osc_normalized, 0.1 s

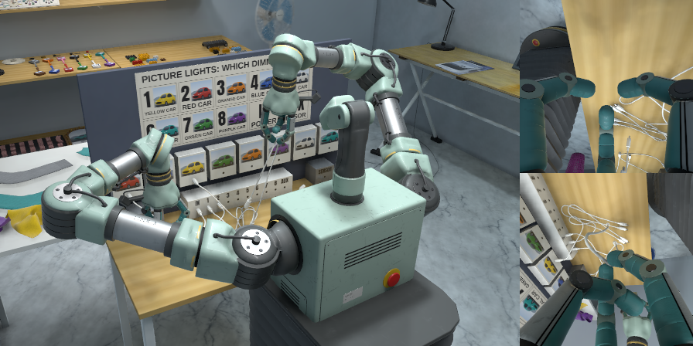R 385 -60 366, 19 -2 -98, -65 75 -14, 16, tips 0 28 101, 9 4 147, -9 5 147. L 406 265 167, 0 0 -100, 91 42 0, 28, tips 0 22 132, 19 -11 133, -19 -11 132. Base. Camera -667 623 924, 76 -45 -47, -51 -86 0

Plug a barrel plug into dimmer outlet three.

[-0.017, -0.019, -0.016, 0.015, -0.010, 0.011, 0.81, 0.000, 0.000, 0.000, 0.000, 0.000, 0.000, 0.000, 0.000, 0.000, 0.000, 0.000, 0.000, 0.000, 0.000, 0.000, 0.61, 0.000, 0.000, 0.000, 0.000, 0.000, 0.000, 0.000, 0.000, 0.000, 0.000, 0.000, 0.000]
